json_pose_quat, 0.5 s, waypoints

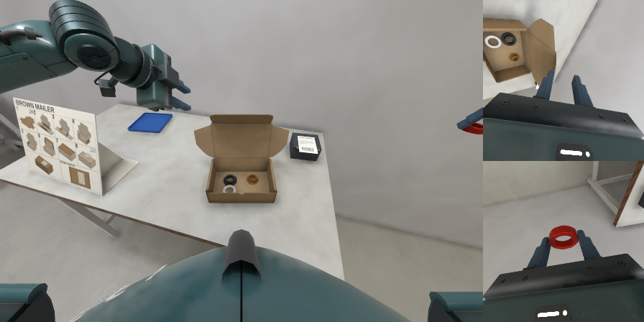R 513 -681 274, 33 -8 -94, 21 98 0, 53. L 522 147 349, 66 -30 -69, 73 4 68, 35. Base. Head 0 45. Camera 111 0 530, 71 0 -71, 0 -100 0
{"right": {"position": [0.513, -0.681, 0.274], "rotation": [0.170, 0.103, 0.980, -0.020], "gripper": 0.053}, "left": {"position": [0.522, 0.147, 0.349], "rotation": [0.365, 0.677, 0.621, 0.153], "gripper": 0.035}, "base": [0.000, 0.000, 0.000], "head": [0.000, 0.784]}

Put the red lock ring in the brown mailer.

{"right": {"position": [0.497, -0.492, 0.226], "rotation": [0.141, 0.071, 0.987, -0.016], "gripper": 0.043}, "left": {"position": [0.521, 0.147, 0.349]}}
